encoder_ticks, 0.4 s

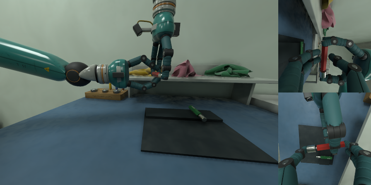R joints 121 22 -72 70 -80 95 -131, 484 99 1008, 0 0 -100, 89 45 0, 95, tips 0 -52 147, 12 56 147, -12 64 147. L joints 58 84 -59 124 -110 -18 4, 497 119 1002, 53 -85 0, 0 0 100, 20, tips 0 19 145, 12 -19 146, -12 -17 146. Torso joints 432. Base. Head 24 14. Camera 188 38 1018, 88 40 -25, 41 -91 0
3420,2297,1226,2849,1133,3133,554,95,0,-52,147,12,56,147,-12,64,147,2703,3008,1378,3458,795,1844,2097,20,0,19,145,12,-19,146,-12,-17,146,432,0,0,2048,2322,2210

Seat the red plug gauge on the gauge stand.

3420,2297,1226,2849,1133,3133,554,80,0,-44,148,12,47,148,-12,64,147,2703,3008,1378,3458,795,1845,2097,11,0,13,146,12,-13,147,-12,-15,147,432,0,0,2048,2322,2210
